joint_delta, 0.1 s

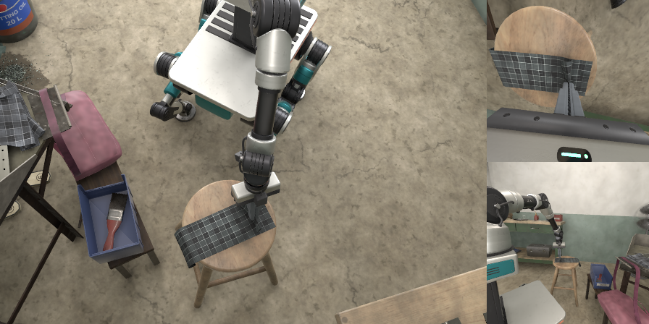R joints -35 73 -9 68 21 28 -35, 588 337 178, 17 13 -98, -77 64 -5, 2. Torso joints 8. Camera 1004 436 1525, -37 -14 -92, -48 88 6

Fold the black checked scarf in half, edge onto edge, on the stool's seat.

R519531525475506501487498
